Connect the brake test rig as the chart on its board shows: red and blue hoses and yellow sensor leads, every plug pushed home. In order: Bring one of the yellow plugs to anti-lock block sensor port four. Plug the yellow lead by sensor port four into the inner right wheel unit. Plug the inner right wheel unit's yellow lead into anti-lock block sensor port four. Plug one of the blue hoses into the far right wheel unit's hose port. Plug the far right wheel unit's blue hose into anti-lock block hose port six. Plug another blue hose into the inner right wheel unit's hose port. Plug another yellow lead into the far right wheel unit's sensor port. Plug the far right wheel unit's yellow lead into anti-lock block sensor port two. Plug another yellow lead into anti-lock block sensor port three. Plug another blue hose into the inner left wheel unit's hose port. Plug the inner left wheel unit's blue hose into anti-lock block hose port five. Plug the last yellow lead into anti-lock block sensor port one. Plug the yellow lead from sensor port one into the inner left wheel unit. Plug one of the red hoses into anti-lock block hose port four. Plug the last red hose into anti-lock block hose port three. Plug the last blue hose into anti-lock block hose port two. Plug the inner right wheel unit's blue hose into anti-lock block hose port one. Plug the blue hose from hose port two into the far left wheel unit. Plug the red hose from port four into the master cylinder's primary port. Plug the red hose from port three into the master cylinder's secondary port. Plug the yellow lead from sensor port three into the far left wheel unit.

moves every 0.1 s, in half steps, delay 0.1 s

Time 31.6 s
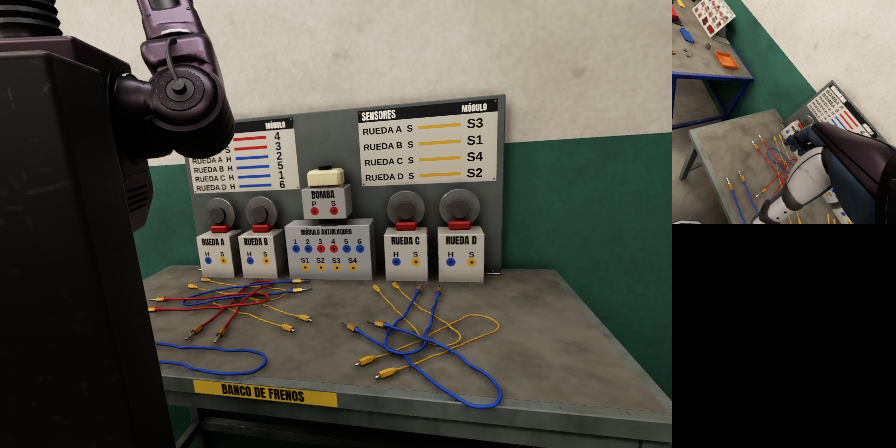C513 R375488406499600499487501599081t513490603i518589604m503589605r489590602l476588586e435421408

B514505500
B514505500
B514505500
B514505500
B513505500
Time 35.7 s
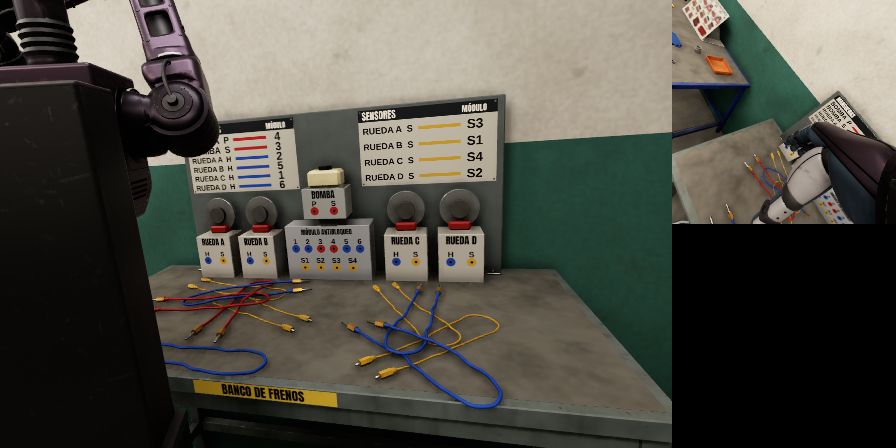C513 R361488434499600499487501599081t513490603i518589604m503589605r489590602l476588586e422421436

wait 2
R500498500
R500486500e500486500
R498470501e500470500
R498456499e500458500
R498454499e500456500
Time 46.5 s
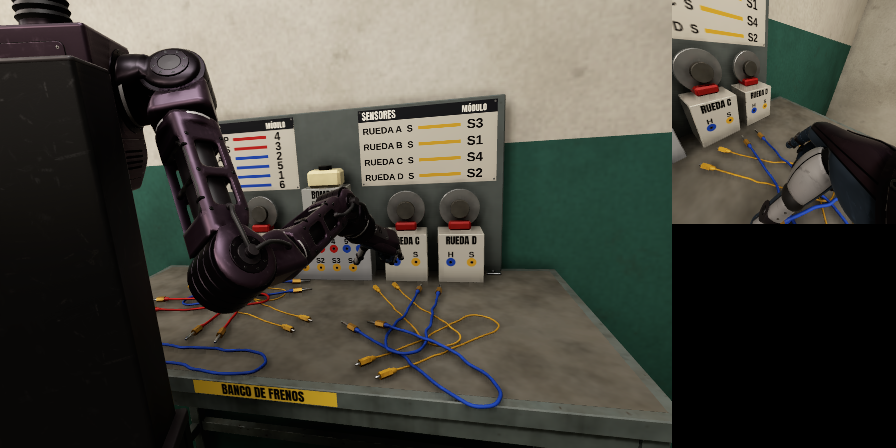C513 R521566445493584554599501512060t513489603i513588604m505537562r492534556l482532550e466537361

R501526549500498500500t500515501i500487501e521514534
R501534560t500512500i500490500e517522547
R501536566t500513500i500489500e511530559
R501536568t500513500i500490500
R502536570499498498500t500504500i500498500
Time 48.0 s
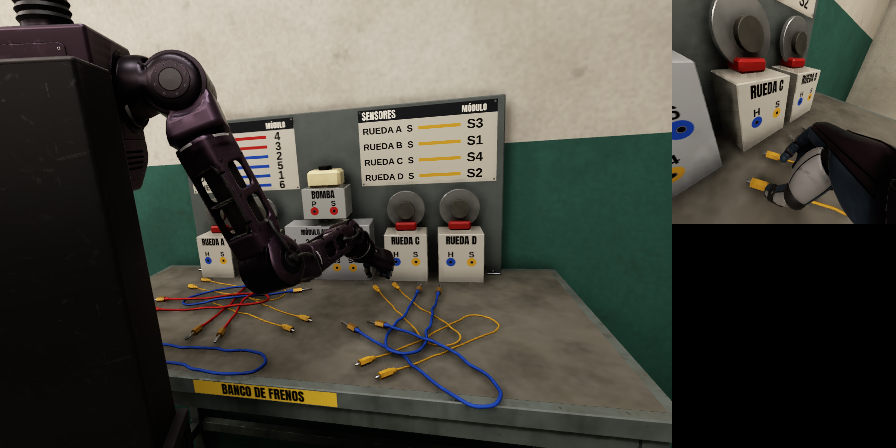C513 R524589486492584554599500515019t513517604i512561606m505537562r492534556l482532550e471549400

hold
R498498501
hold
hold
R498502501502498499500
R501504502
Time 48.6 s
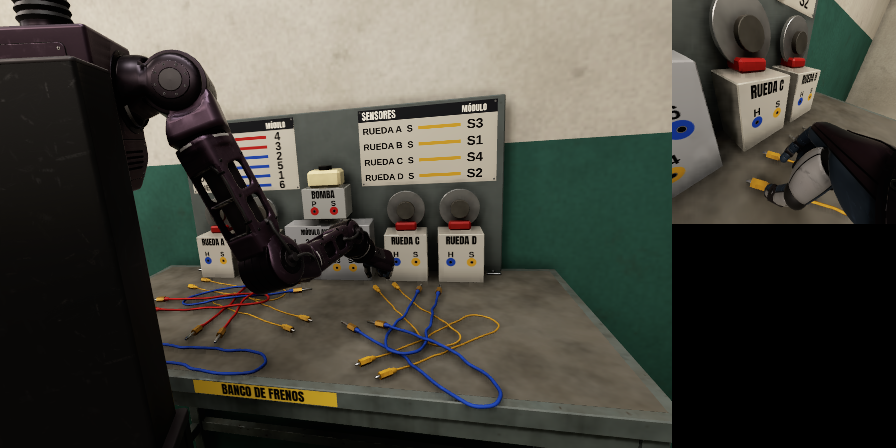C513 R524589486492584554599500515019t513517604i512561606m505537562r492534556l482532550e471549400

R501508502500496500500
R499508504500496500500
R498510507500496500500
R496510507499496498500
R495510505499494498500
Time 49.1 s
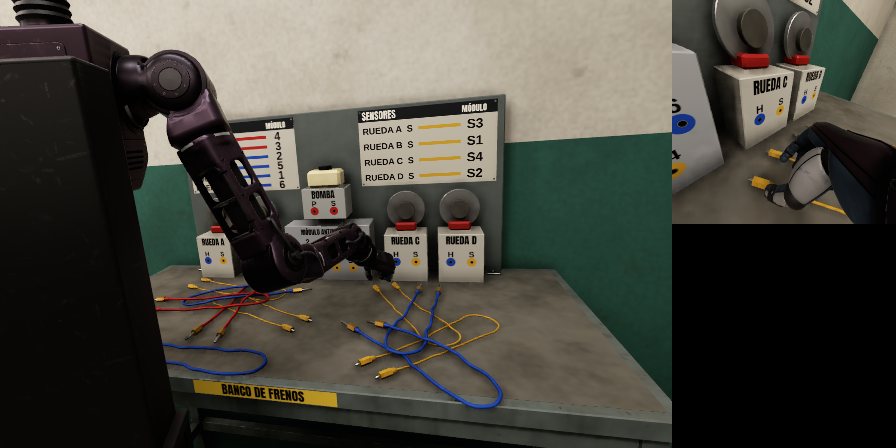C513 R524592487490583554598500518019t513517604i512561606m505537562r492534556l482532550e472549401

R497510505500494500500
R499510504500496500500
R500510506500496500500
R497512505500494500500
R497510505
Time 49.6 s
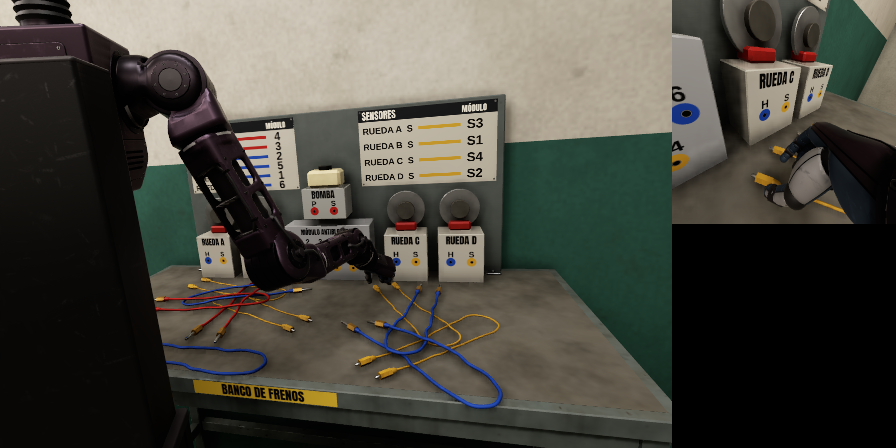C513 R524594488488583554598500522019t513517604i512561606m505537562r492534556l482532550e473548402

R499510504
R497510505500498500500
R497510505
R497510505
R498508507
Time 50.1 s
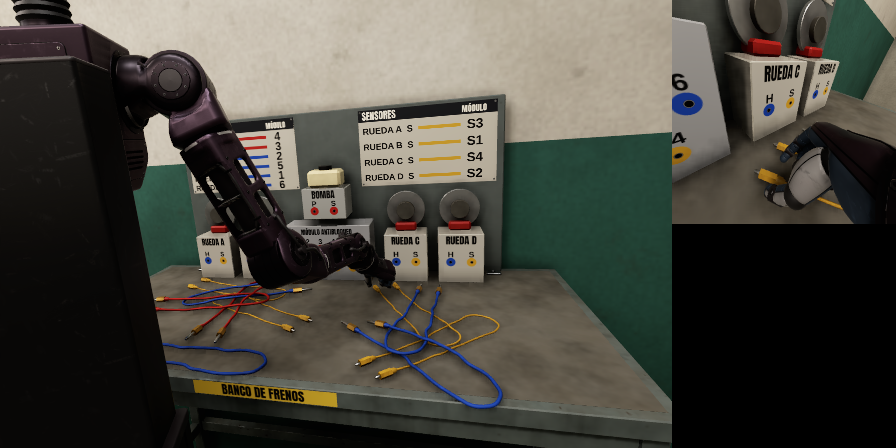C513 R524598490486583554597500525019t513517604i512561606m505537562r492534556l482532550e474548403

R498510507
R498510507
R497510505
R497506503
R497504503
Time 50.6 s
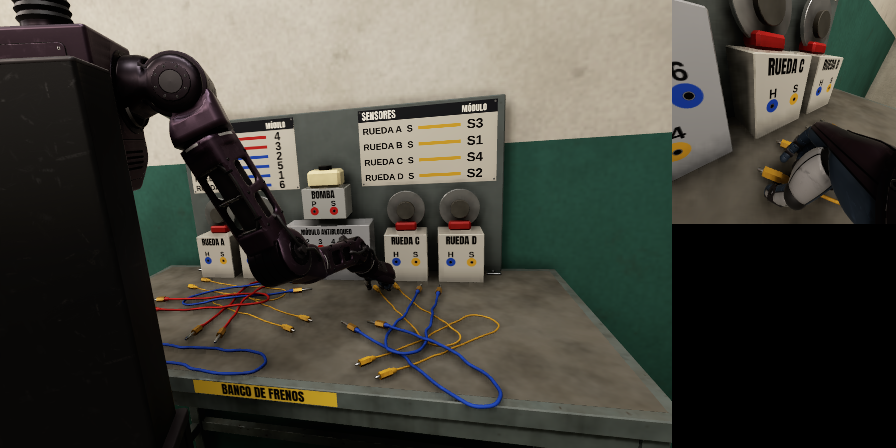C513 R524600491486583554597500525019t513517604i512561606m505537562r492534556l482532550e474548405

hold
R498500501
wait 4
R499498498
hold
hold
hold
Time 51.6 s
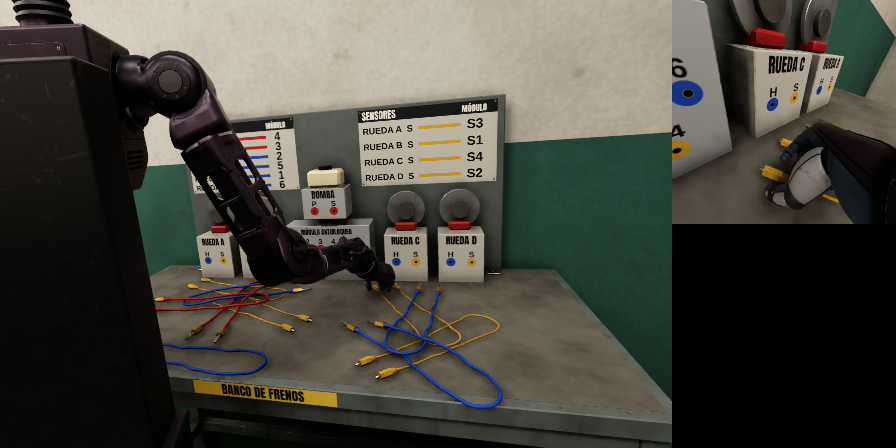C513 R524601491487583554597500524019t513517604i512561606m505537562r492534556l482532550e473548406

R496500499t500505500i500494500
R494500500
Rt500505500i500494500
Rt500504500i501494500
Rt500504500i501494500
Rt500504500i501494500
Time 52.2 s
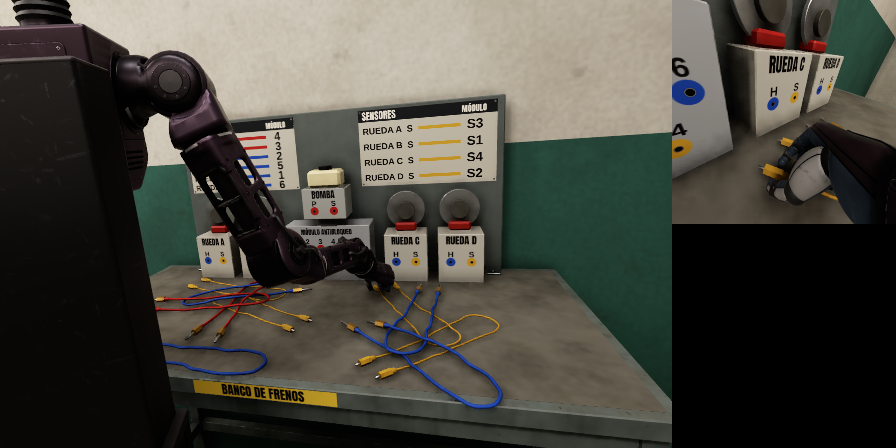C513 R523601491487583554597500524010t513523604i513554606m505537562r492534556l482532550e473548405

Rt500504500i501494500
Rt499504500i500494500
Rt499504500i500494500
Rt500504500i500494499
Rt501506498i501492497
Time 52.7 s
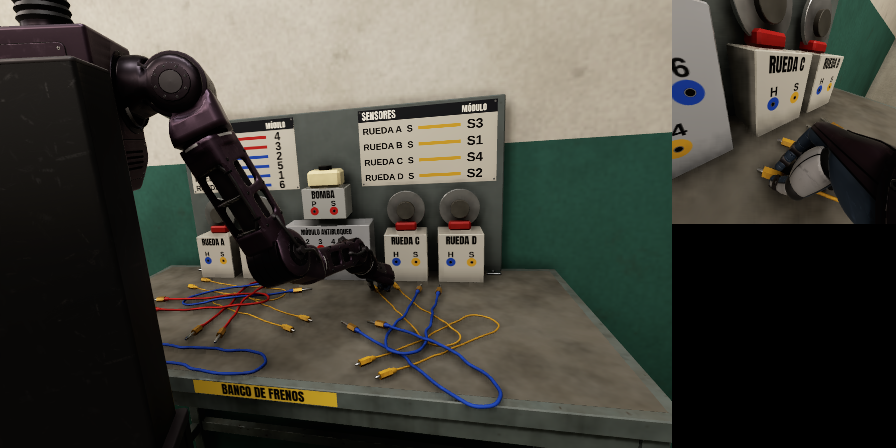C513 R523601491487583554597500524001t512528605i513547606m505537562r492534556l482532550e473548406

Rt502516494i503482492m500500498r500500498l500500498
Rt503525489i505475487m500500497
Rt503526488i505476487r500500497l501500498
Rt503526488i504475486m500500497l501500498
Rt501511496i501490495m500500499r500500499l500500499
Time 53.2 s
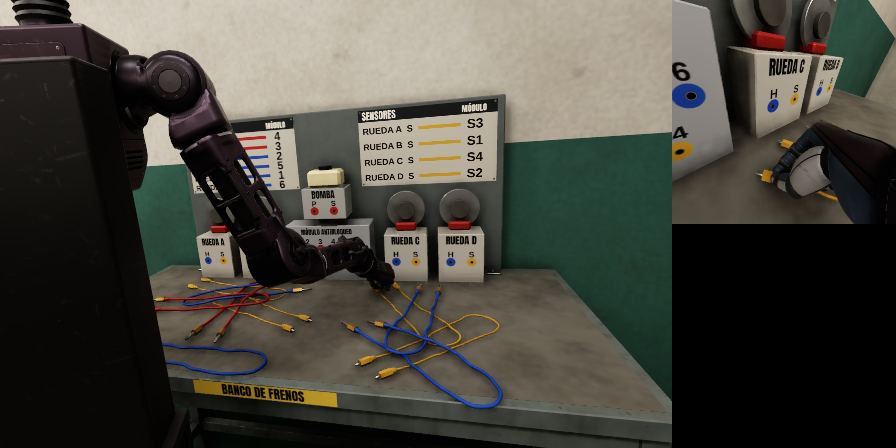C513 R523600491487583554597500524000t513532603i515540604m505537560r492534554l482532548e473548405

Rt500496501i500506501m500500502r500500502l500500501
Rt500484501i499518501m500500503r500500502
Rt499484501i494520501m500500503
Rt498483501m500500502r500500501l500500501
Ri497507500l500500501
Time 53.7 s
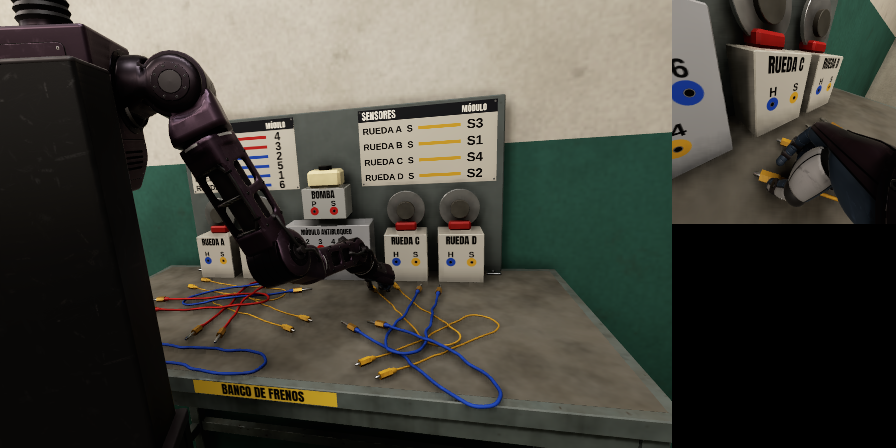C513 R523601491486583554597500524013t513521604i515556605m505537561r492533554l482532549e473548405

Rt500498500
Rt500502500
hold
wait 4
R498500499
R498502499
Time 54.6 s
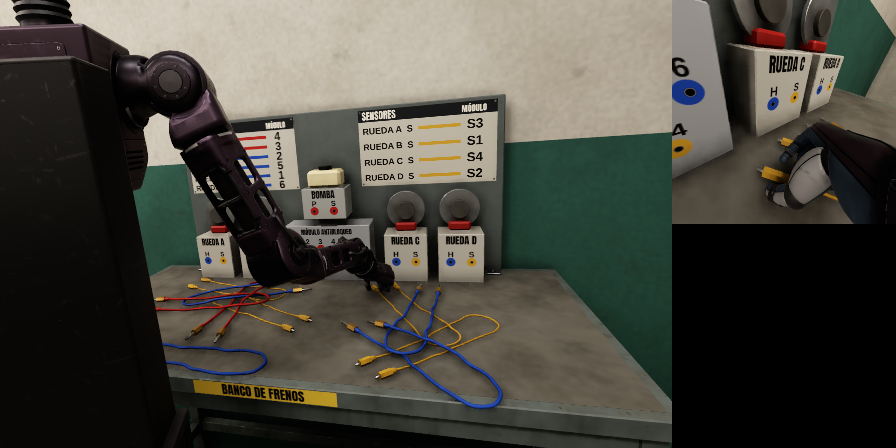C513 R523601491487583554597500524018t513518604i513560605m505536562r492533555l482532550e473548406

R498502501
R498502501e506496500
R498502501e506496500
R498502499e502498501
R496502501e501500502
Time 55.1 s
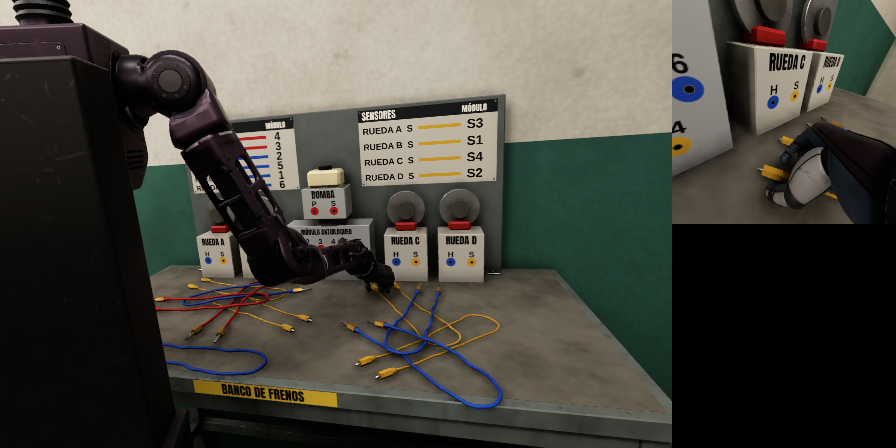C513 R523602491487583554597500524018t513518604i513560605m505536562r492533555l482532550e473548405

R496502501
R498502501
R498504501
R498506501
R498500501
Rt499501500
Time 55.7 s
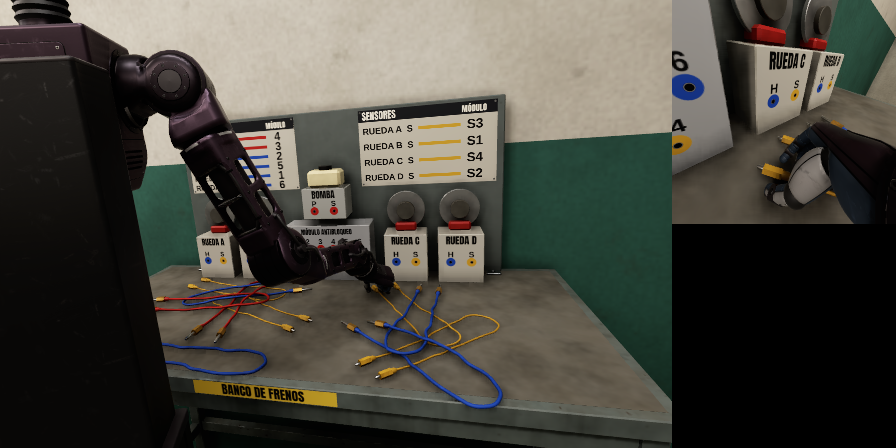C513 R523602491487583554597500525018t513518604i513560605m505536562r492533555l482532550e474548406

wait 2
Rt499501501
hold
Rt499505500i500495500
R499500504500494500500t499506500
R500500506500490500500t499507499i500495500
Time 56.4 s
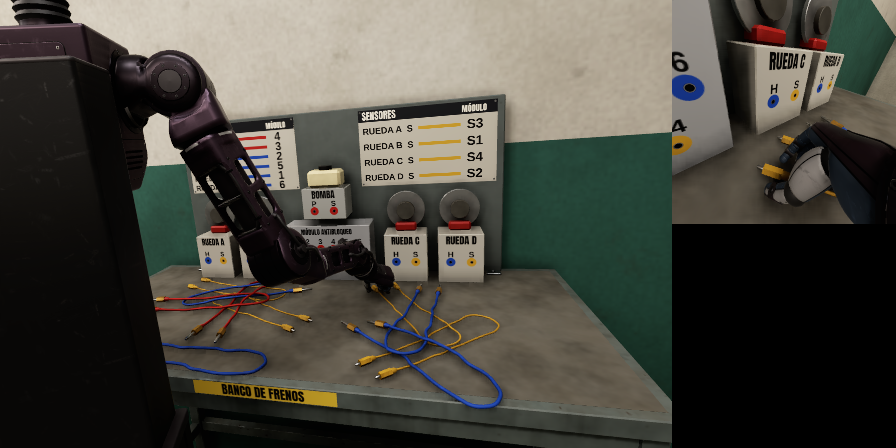C513 R523602491486583554597500524017t513519605i513560605m505536562r492533555l482532550e473548406

Rt499506500i500495500
Rt499505500i500495500
Rt499505500i500495500
Rt500506500i501494500
Rt500506500i501494500
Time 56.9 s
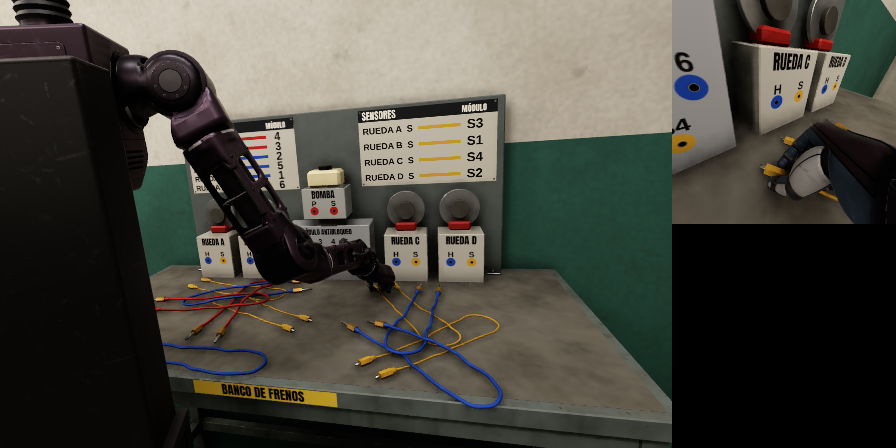C513 R523602492484583553596500529005t513527605i513552606m505536562r492533555l482532550e476547405

Rt501512496i502489496
Rt503527487i505474487m500500498r500501498l500501498
R496500501t503531483i506471483m500500497r500500497l501500498
Rt503532483i506471483
Rt503530484i506471483m500500497r500500498l500500498
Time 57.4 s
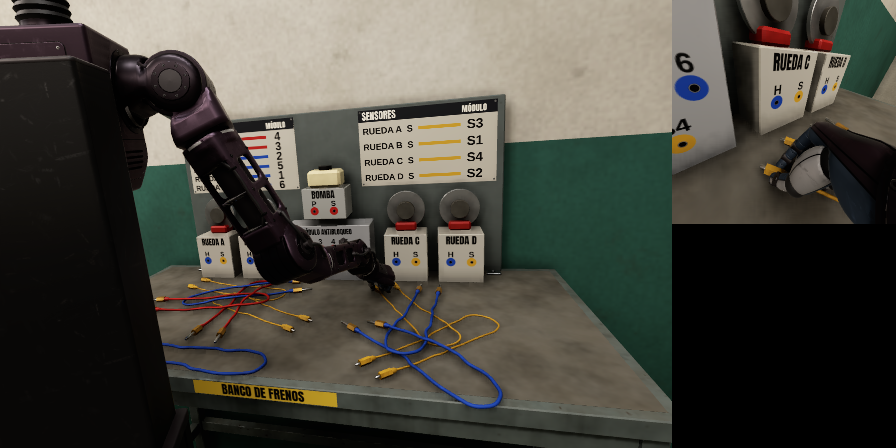C513 R523602492484583553596500529000t514531604i513548605m505537561r492534553l482533548e476547405

Rm500500497r500500498l500500498
Rr500500498
Rm500500497r500500498l500501498
R496492501
R492478502
R485468506500504500500t504529485i506471484m500501499r500501499l500501499
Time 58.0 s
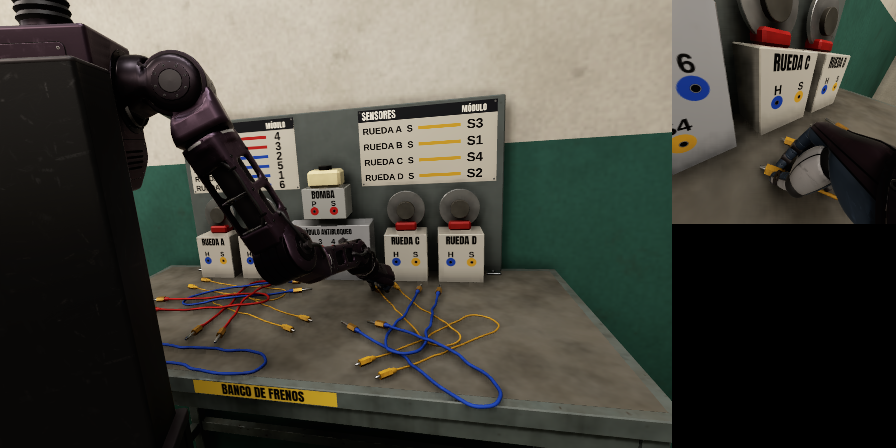C513 R523601492484583553596500529000t513531604i514548605m506537556r492534550l482534545e476547405

R479468508500512500500t503524489i505475488m500501498r500501498l500501499
R474474511500522500500t503519492i504480491l500501498
R471482514499530498500t502519491i503482491m500500498
R470488518499534498500t503522489i504479488r499501499e436518540
R502500499500496500500t500500502i500500502m500499509r500499508l500498507e511496495
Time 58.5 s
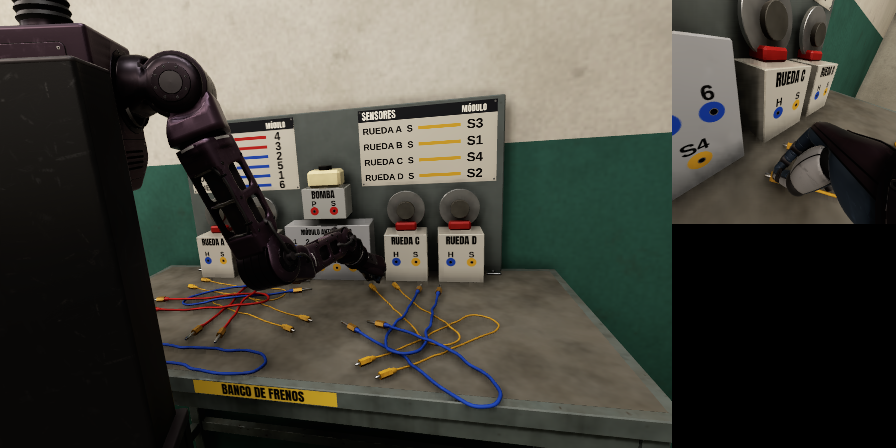C513 R518595493491583554599500516000t513536603i514543604m506538554r492534548l482535543e466551407

Rt501500502
Ri500498500
Rt502514495i502486494m500500501r500501501l500500501
Rt504525488i505475487m500500497r500500498l501500498
Rt505531484i506472483m500500497
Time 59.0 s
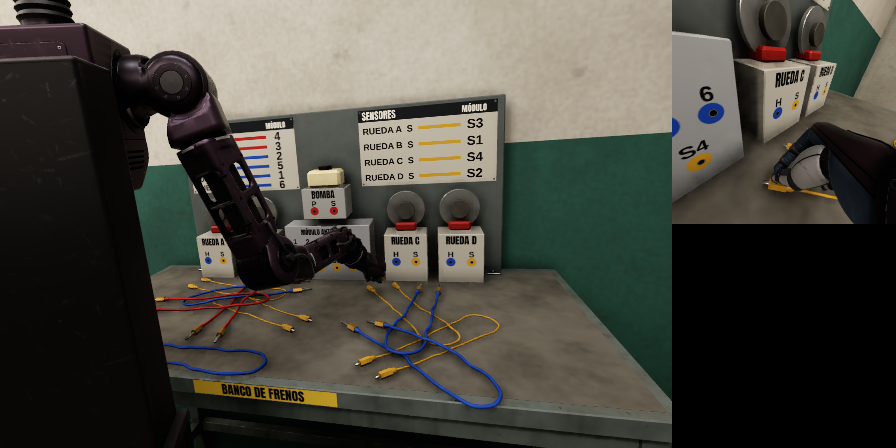C513 R519595493490583554599500517000t512535605i514543605m506537562r492534555l482533550e468550407

Rt504522489i503482491
Rt505503499i500504501m500500501
Rt503476506i497535508r500500501l500500501
Rt503452504i497554503m500500502
Rt503454504
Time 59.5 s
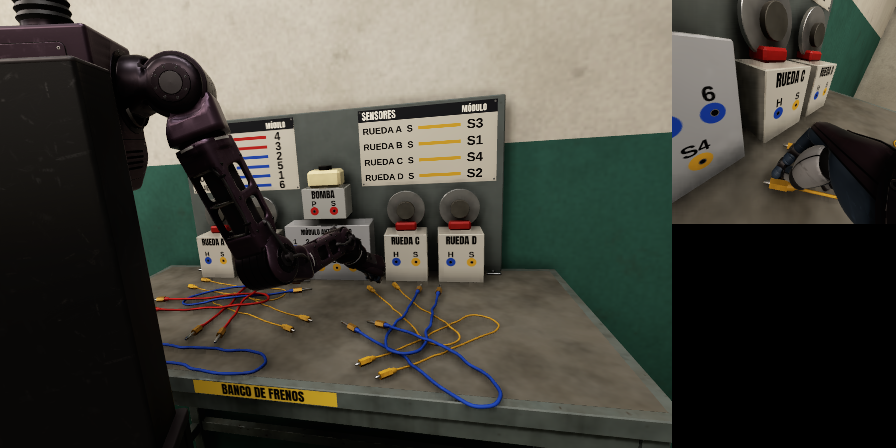C513 R519595493490583554598500517000t507543601i515538603m506537560r492533553l483533548e468550407

Rt504470499m500500502r499500501l500500501
Rt502482496i500511497l500500501
Rl500500501
Rl500500501
R498502501500496500500t500506499i499491498
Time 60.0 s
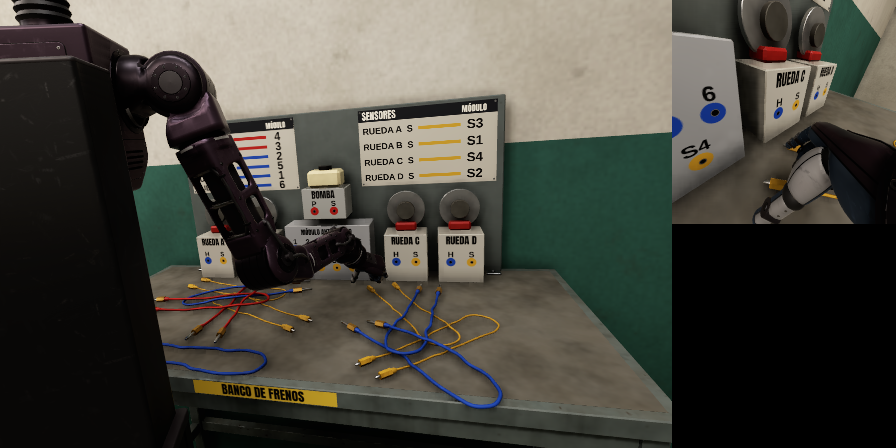C513 R518595493490583554598500517057t512493604i513588604m506537562r491533555l482533549e468550407

R498504501500490500500t501513496i500488496
R499510498500484500500t500516489i500488492
R502514499500476500500t500513488i500488488
R502512501500474500500t500511491i500489491
R502510499500478500500t501511496i501489495
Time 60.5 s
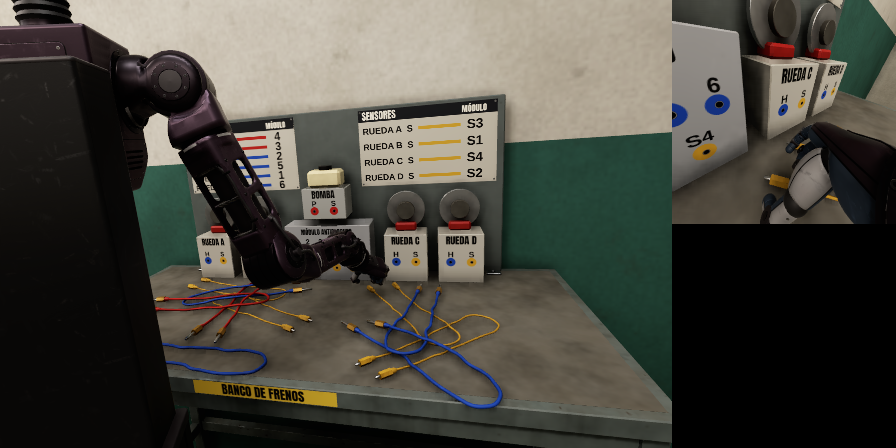C513 R519597493484583553596500528035t513507595i513573597m506537562r491533555l482533550e473548405

R500506500500486500500t501509498i501491498
Rt501505499i501495500
Ri500496500
Ri500498500
hold
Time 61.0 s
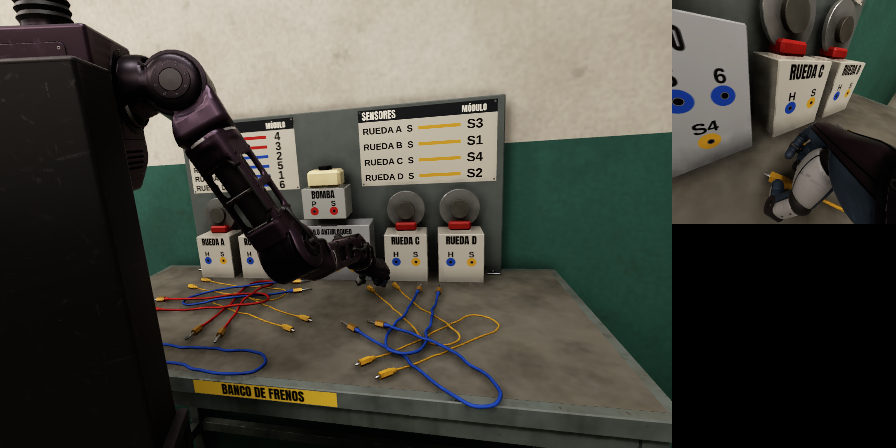C513 R519598494479583551593500538018t514518590i514560592m506537562r491533555l482533550e479546403

hold
R498500499t500504499i501495498m500500499l500500499
R498502499t500501500i500499500m499500500l501500500
R498504501t500501500i500501500
R499504502500502500500m500500501l500500501
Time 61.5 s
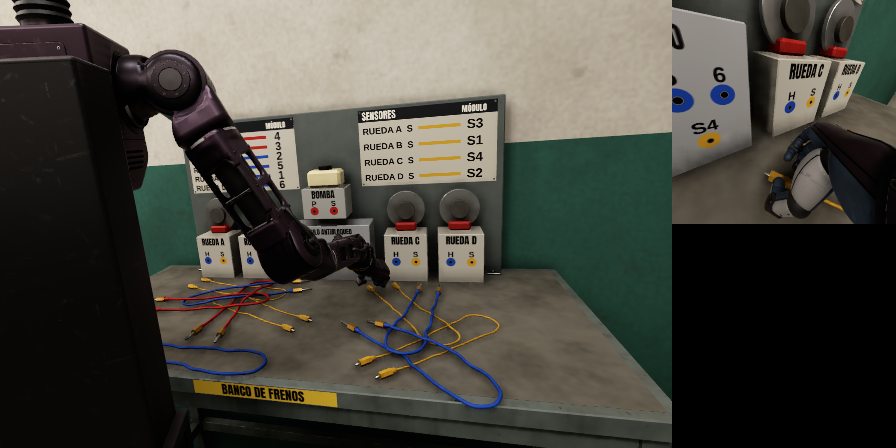C513 R519599493479583551593500538014t514520590i514556591m505537562r491533555l482533550e479546403

R497506503
R496506501500504500500
R496506501
R498506501499504498500
R498506501
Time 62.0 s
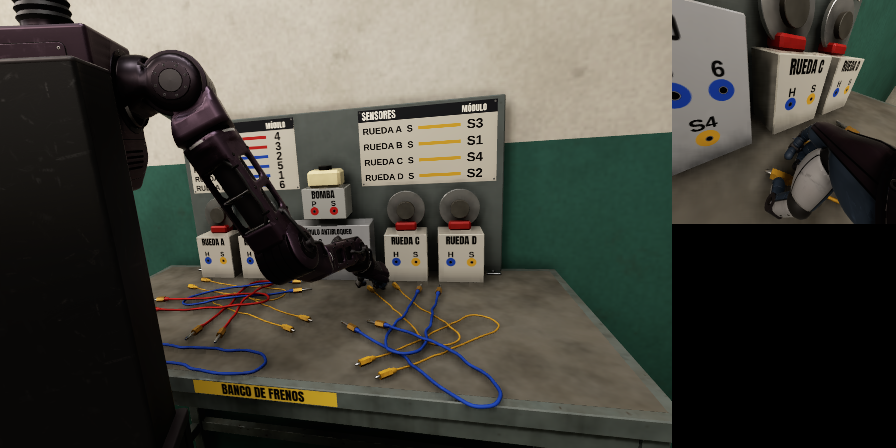C513 R519600494480583551593501536015t514520590i514559591m505537563r491533555l482533550e477546405

R498506501500502500500
R498506501500502500500
R498506501500504500500
R498506501
R498508501
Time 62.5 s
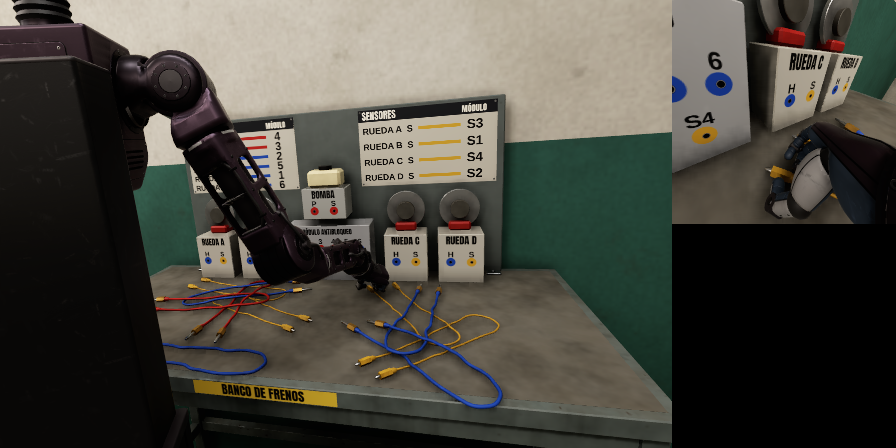C513 R519602494481584552594500533015t514520590i514559591m505537563r491533555l482533550e475547406

R498508501
R498506501
R498506501
R498506501
R498506499
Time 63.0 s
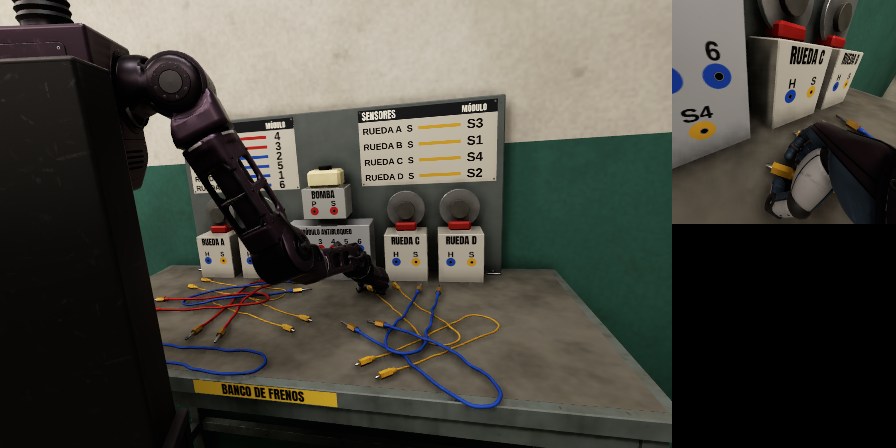C513 R519604494482584552594500533015t514520590i514559591m505537563r491533555l482533550e475547407

R498504499
R498506499
R496508501
R498498501
hold
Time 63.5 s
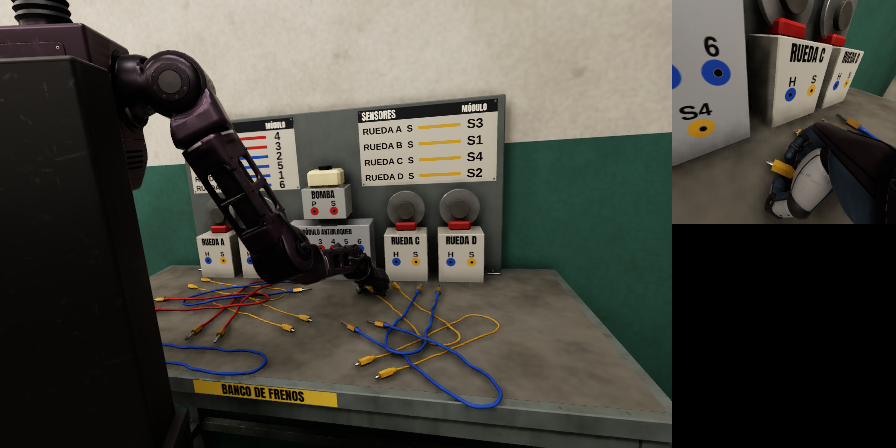C513 R519605494482584552594500533015t514520590i514559591m505537561r491533555l482533550e474547408

hold
hold
hold
hold
Rm499500500
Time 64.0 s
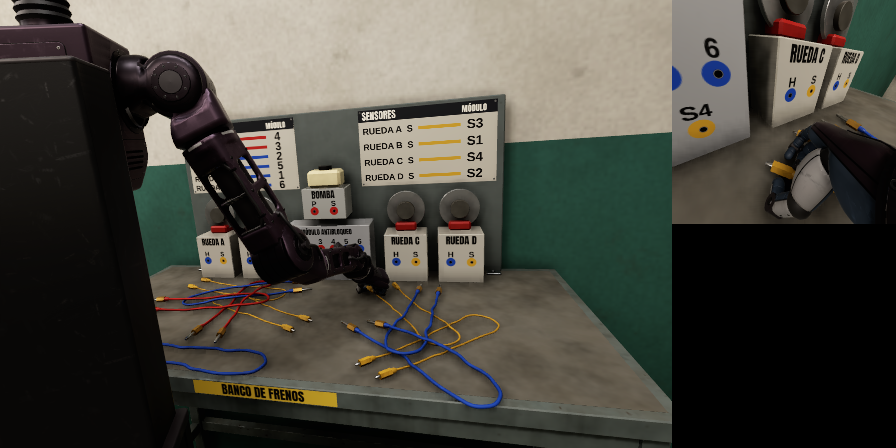C513 R519605494482584552594500533015t514520590i514559591m505537562r491533555l482533550e474547407

R496498501
R496492499
R497482497
R498474494
R498470494
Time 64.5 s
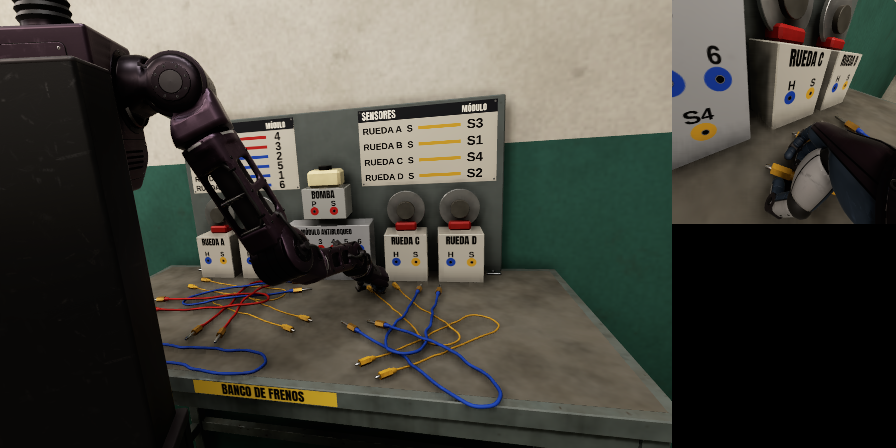C513 R519603494482584552594500533015t514520590i514559591m504537562r491533555l482533550e474548406

R500468494
R498470494
R499476496
R499484496
hold
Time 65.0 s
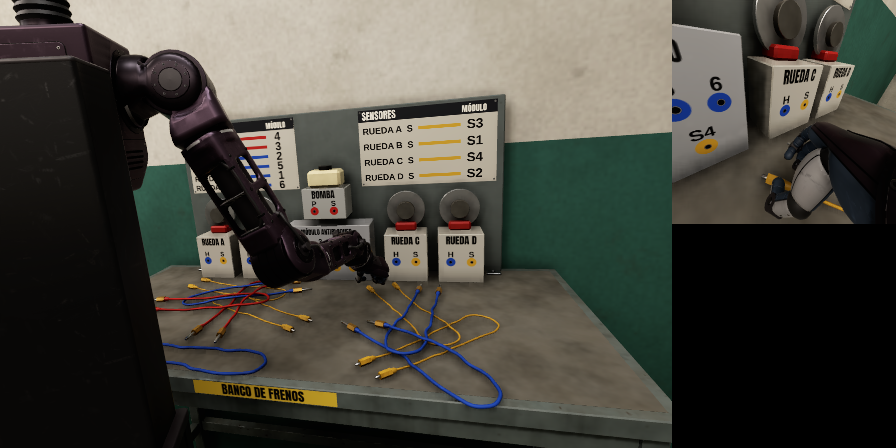C513 R519596492482584552594500533015t514520590i514559591m504537562r491533555l482533550e475547402

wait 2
Rt500500501i500501502
Rt501496506i499506508
Rt500486513i498517513m501500500
Rt502475512i499522511
Rt501475507i500523504
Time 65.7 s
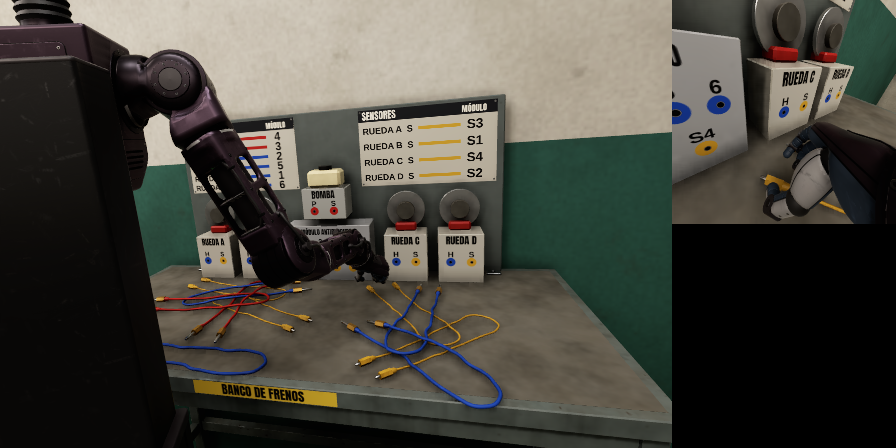C513 R519595492482584552594500533023t515516597i513566600m505537562r491533555l482533550e476547402

Rt498482501
hold
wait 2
Rt500503501i500495501
R498500501t500511501i500483501
R498502501t500511501i500484501
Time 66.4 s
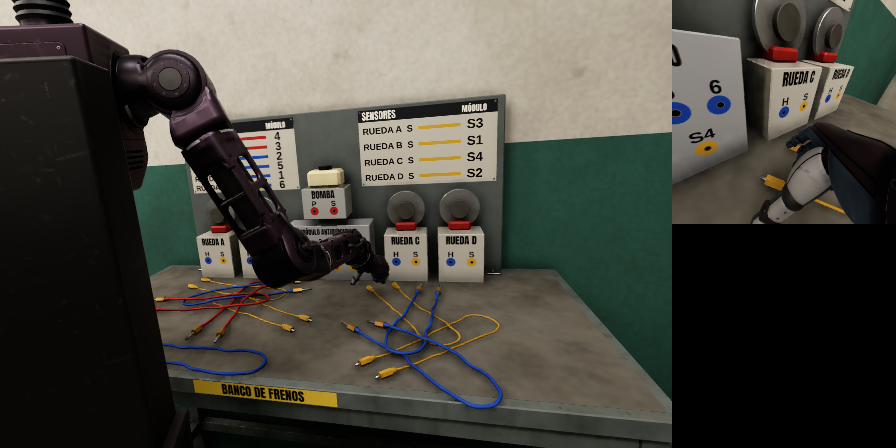C513 R519595492482584552594500533058t513491604i513586604m505537562r491533555l482533550e476547402

R498504501500498500500t500513500i500486500
R498506501500496500500t500510500i500487500
R500506500500496500500t500512500i500487500
R500506500500496500500t500513500i500489500
R498506501i500496500
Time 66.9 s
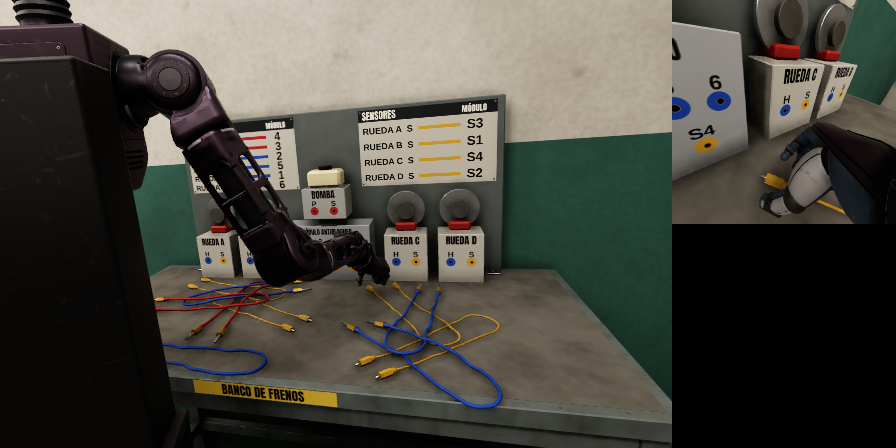C513 R519597492480583551594500535027t513509605i513562605m505537562r491533555l482533550e477546402

R498506501500496500500t500509500i500497500
R498506501t500505499i501492499m500500499l501500499
R500506500t500501500i500499500m499500500l501500500
R498506501t500508498i500492498l500500499
R498506499t502522493i503481493m500500498r500501498l500500498
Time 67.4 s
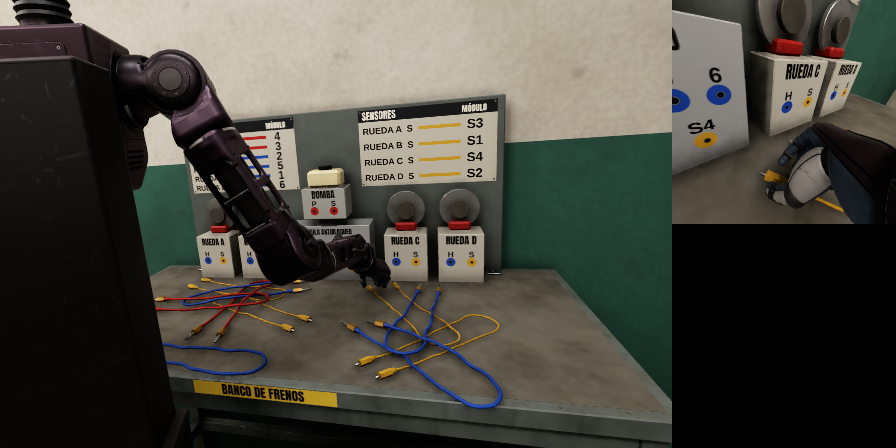C513 R520598492479583551593500537014t513519604i513555605m505537562r491533555l482533550e478546402

R498506499t500502500i500499500m501500500r500501500l501500500
R498506501t499495502i498508502m500500501r500500501l500500501
R498506501i498514504l500500501
R496506501i498507501
R496506499
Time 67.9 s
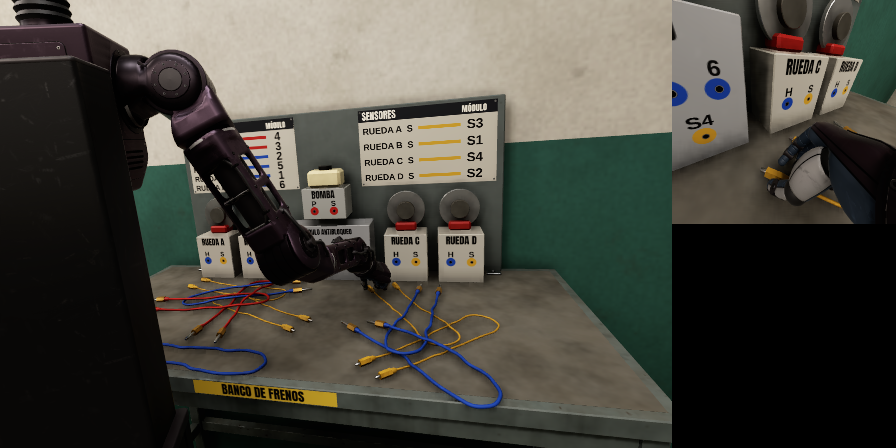C513 R519600492479583551593500537011t512522604i513556605m505537563r491534556l482533550e478546403

R498504499t500499500
R498504501
R498506501
R498506501
R498506501
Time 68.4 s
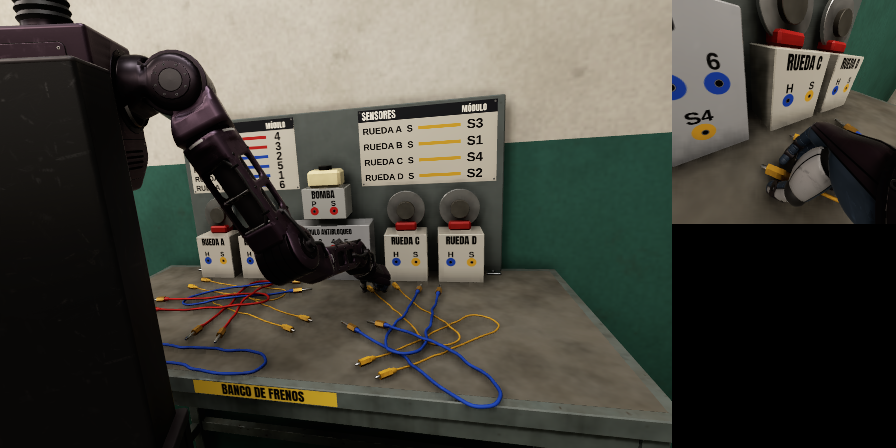C513 R519602492479583551593500537013t513521605i512557605m505537563r491533556l482533550e477546404

R498508501
R498510501
R498500501t499499500
Ri500501501
Rt498499500
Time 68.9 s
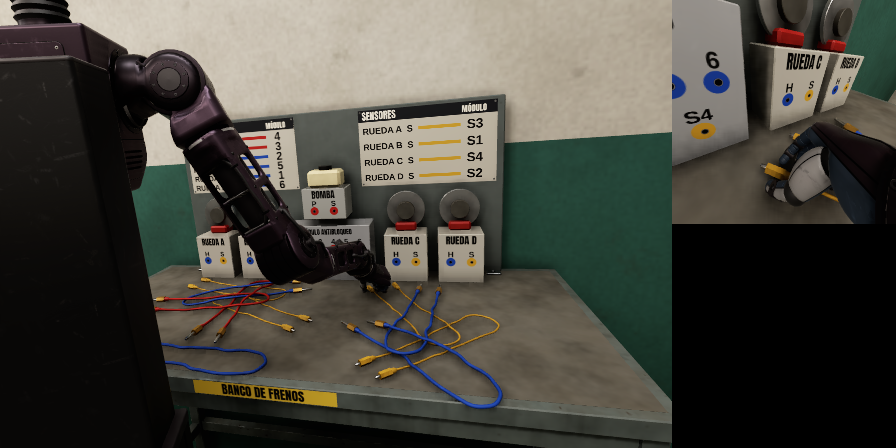C513 R519602492479583551593500537013t514521604i512557605m505537563r491533556l482533550e477546404

hold
hold
R498500501
R498502501t499505500i500494500
R498504501t500505500
Ri500493500
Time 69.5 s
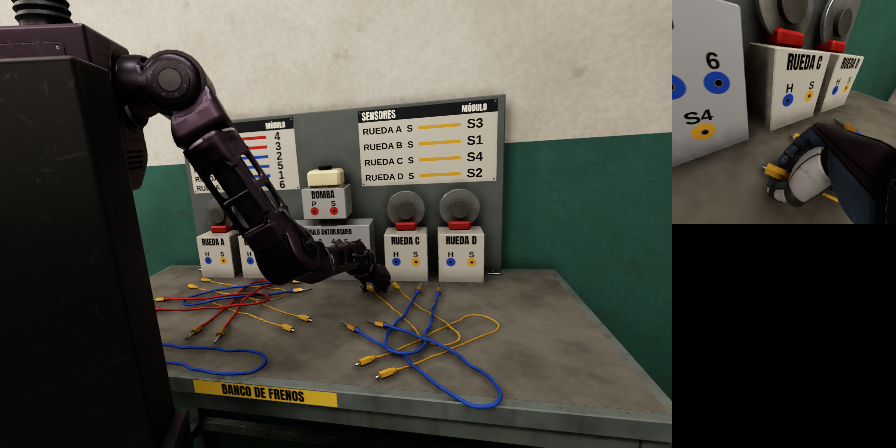C513 R519602492479583551593500537013t513521605i513557606m505537563r491533556l482533550e477546404

Rt500505500i501492499
Ri501492499
Rt500504500i501492499
Rt500507498i501491497m500500499
Rt501523490i504476488m500500497r500500498l501500498
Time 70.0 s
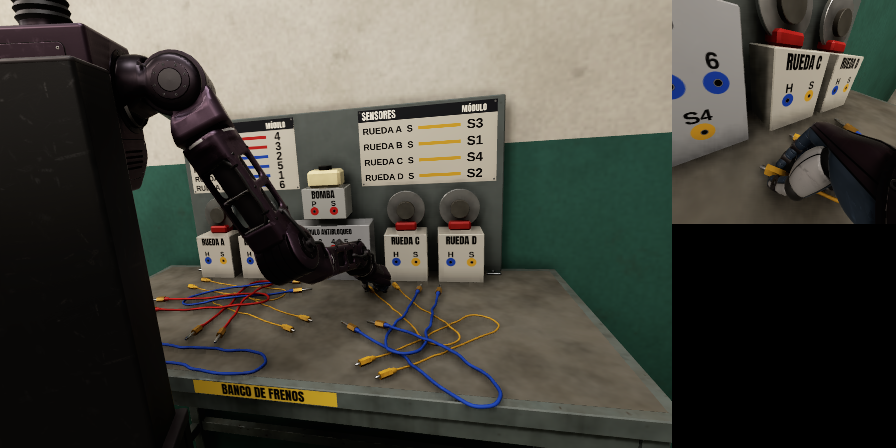C513 R519602492479583551593500537004t514527605i514549606m505537563r491533556l482533550e477546404

Rt504536479i508465476
Rt504538477i508465475m500500497r500500497
Ri508465475m500500497l501500498
R498506501r500500498
Rm500500497r500500498l500500498
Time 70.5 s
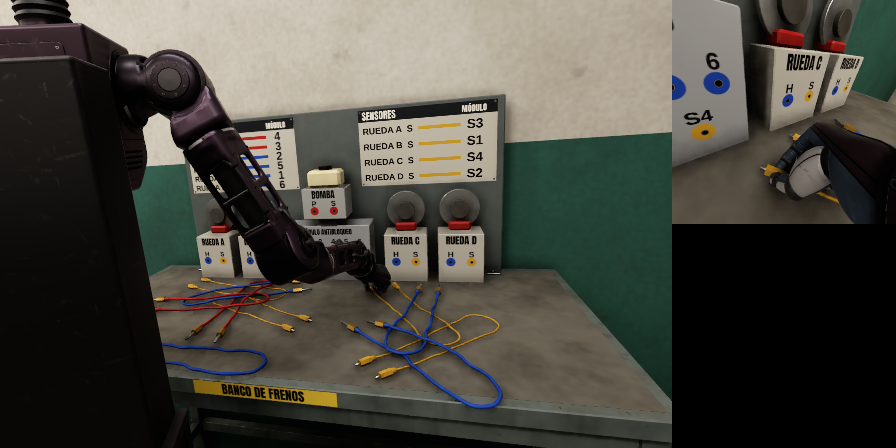C513 R519602492479583551593500537000t514530604i514547605m505537559r491533553l482533548e477546404

Rr500500498l500500498
hold
Rm500500498r500500498l500501498
R498504501
R498500501
R500496500m500500498r500501498l500501499
R500492500
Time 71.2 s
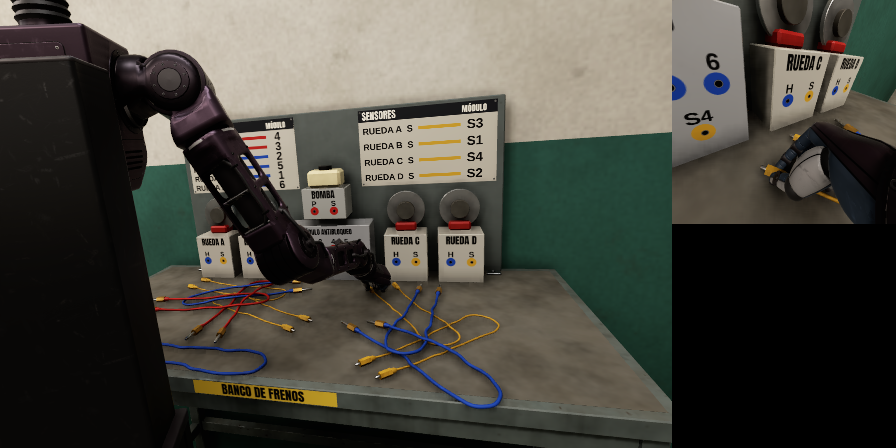C513 R519601492479583551593500537000t514531603i514546605m505537555r492533549l482534544e477546404

R498490499
R496486501t504530482i508468478m500501499r500501499l500501499
R496484501t503523488i506474484m500501499
R496484501t502516494i504481491m500501498r500501499l500501499
R498488501t501514494i503483492r500501499
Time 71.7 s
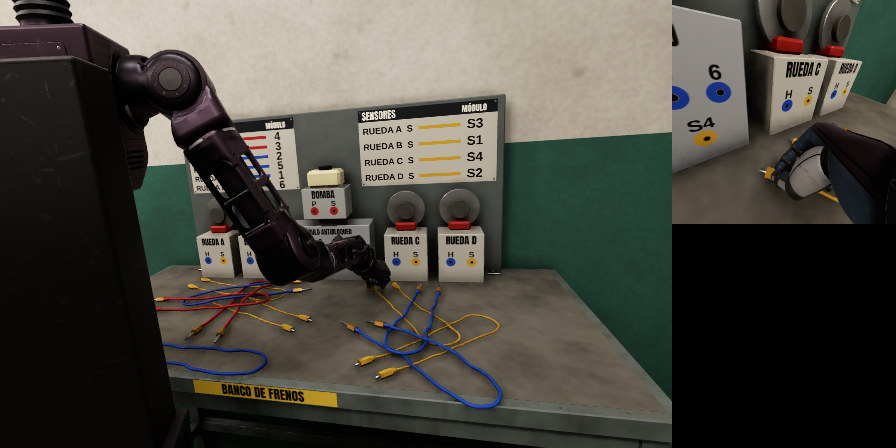C513 R519599492479583551593500537000t513533603i514545604m505538553r492535547l481535543e478546403

R500492500
Rt502517493i503483492m500500501r500501500
R498498501t503520491i504480489
Rt500500502i499501501m500498511r500498509l501497508
Rt501500502i499501501
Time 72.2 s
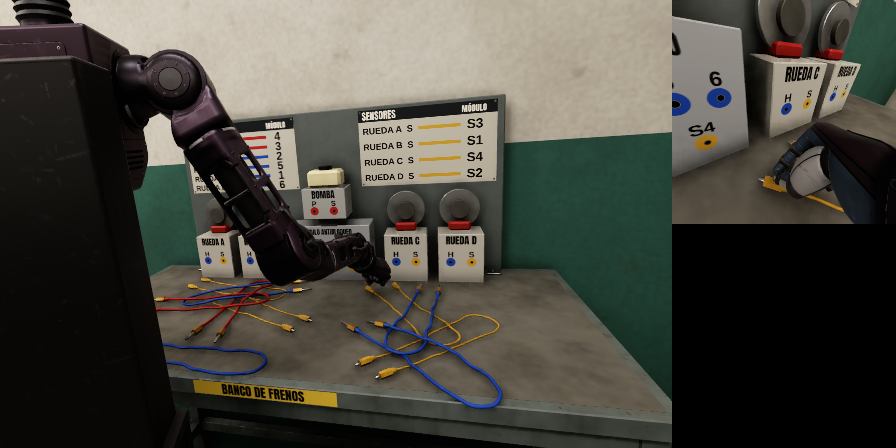C513 R520597492479583551593500537000t511535602i515541604m505538553r492536547l481536542e478546402

Rt502502501
Rl500500502
Rt502514494i502486494m500500499r500500499l500500499
Rt502517493i503484493m500500498r500500498l500500498
Rt501508497i499495498
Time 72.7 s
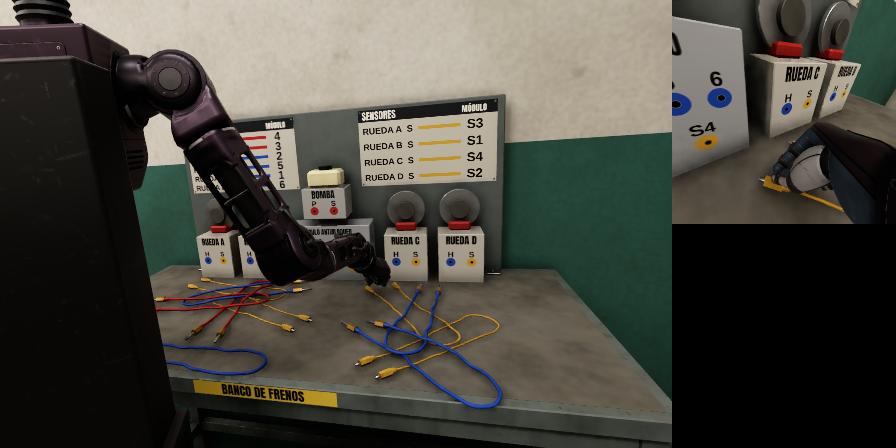C513 R519597492479583551593500537000t512536604i518542605m505536562r492534555l482533549e478546402

Rt501486503i496514503
Rt502465504i498539502m500500501r500500501l500500501
Rt502460502i498543499m500500502
Rt502469499r500500502
Rt501479496i499516496l500500501
